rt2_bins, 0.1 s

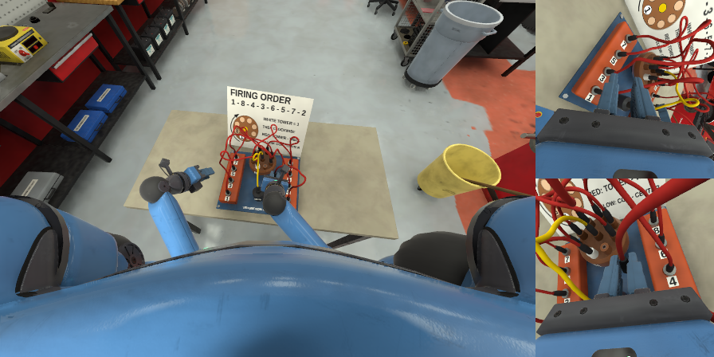R 451 -29 158, 78 -3 -63, -17 -97 -15, 14. L 430 235 214, 62 -35 -71, 28 -74 61, 23. Base. Head 0 63. Camera 93 0 832, 45 0 -89, 0 -100 0

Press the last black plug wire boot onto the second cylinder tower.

0 137 133 130 122 122 144 255 128 128 128 128 128 128 193 128 128 128 128 128
